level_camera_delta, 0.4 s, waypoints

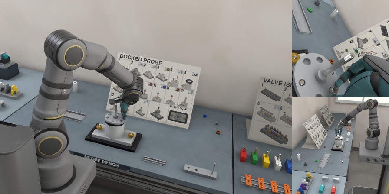R -36 621 953, 1 100 0, -23 0 97, 8, tips 12 25 104, 13 54 105, 5 38 52. Base. Camera 1592, 5 48 87, 100 -9 0

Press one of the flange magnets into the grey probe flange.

R502487489501500501501t500499500i499501500m500498505 B500500500
